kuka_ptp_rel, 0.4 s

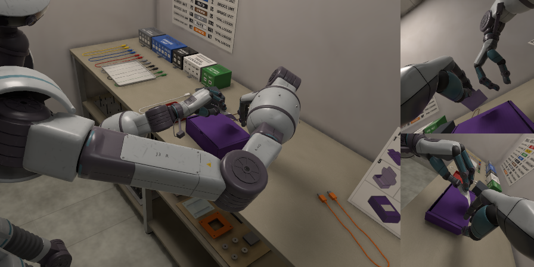R joints 92 36 -62 76 97 -76 -50, 819 -130 1000, 1 -2 -100, 11 99 -2, 20, tips 21 38 153, 30 78 155, 5 79 154. L joints 41 13 -38 116 -44 -47 54, 760 -25 1035, 86 -6 -50, -50 3 -87, 0, tips 21 -50 152, 30 -65 154, 6 -65 154. Torso joints 479. Base. Camera 11 -875 1697, 50 65 -57, 81 -58 6

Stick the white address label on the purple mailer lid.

R: PTP_REL {A1 -0.11, A2 0.07, A3 -0.01, A4 0.05, A5 0.02, A6 0.05, A7 -0.05}
R: GRIP(21.0)
L: PTP_REL {A1 0.88, A2 0.74, A3 -0.46, A4 -0.86, A5 0.50, A6 0.62, A7 0.92}
L: SET_thumb({thumb_x 1.4, thumb_y -0.1, thumb_z -0.6})
